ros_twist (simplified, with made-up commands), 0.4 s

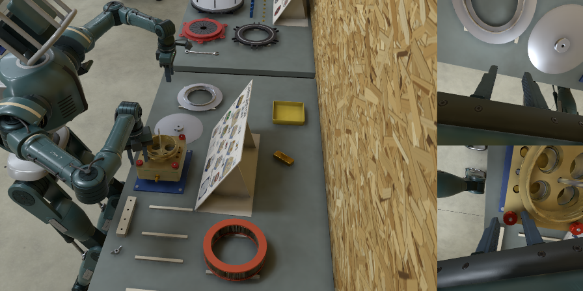R 345 -91 944, 0 0 -100, 92 39 0, 37. L 372 361 982, 0 0 -100, 0 -100 0, 43. Base. Camera 743 -1135 2019, -8 72 -68, 99 10 -1

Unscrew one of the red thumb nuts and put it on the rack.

right_twist: {linear: {x: 0.002, y: 0.000, z: -0.022}, angular: {x: 0.00, y: 0.00, z: 0.00}}
right_gripper: {position: 0.032}
left_twist: {linear: {x: 0.000, y: 0.000, z: 0.000}, angular: {x: 0.00, y: 0.00, z: 0.00}}
left_gripper: {position: 0.043}
cmd_vel: {linear: {x: 0.000, y: 0.000}, angular: {z: 0.000}}
